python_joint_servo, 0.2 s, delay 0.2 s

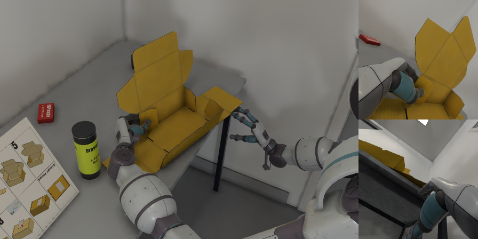R joints 10 33 -6 66 29 70 9, 553 -528 687, 100 1 -8, 8 0 100, 119, tips 21 -14 152, 30 128 154, 6 130 155. L joints 56 8 -34 69 98 -39 -1, 799 -175 861, -21 -94 -26, -96 25 -14, 0, tips 27 -48 151, 29 -71 152, 6 -64 155. Torso joints 472. Base. Camera 205 751 1810, 33 -69 -65, -88 -47 4
right.servo_j([0.171, 0.574, -0.100, 1.150, 0.503, 1.225, 0.161])
right.gripper.move(0.119)
right.move_thumb(0.021, -0.014, 0.152)
right.move_index(0.030, 0.128, 0.154)
right.move_middle(0.006, 0.130, 0.155)
left.servo_j([0.979, 0.141, -0.585, 1.209, 1.705, -0.687, -0.024])
left.gripper.move(0.000)
left.move_thumb(0.027, -0.048, 0.151)
left.move_index(0.029, -0.071, 0.152)
left.move_middle(0.006, -0.064, 0.155)
torso.move(0.472)
base.move(0.000, 0.000, 0.000)

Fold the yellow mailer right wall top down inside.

right.servo_j([0.173, 0.575, -0.099, 1.155, 0.504, 1.221, 0.160])
right.move_index(0.030, 0.129, 0.154)
right.move_middle(0.006, 0.130, 0.154)
left.servo_j([0.982, 0.142, -0.589, 1.207, 1.700, -0.687, -0.018])
left.move_thumb(0.019, -0.065, 0.144)
left.move_index(0.029, -0.056, 0.147)
left.move_middle(0.006, -0.057, 0.151)
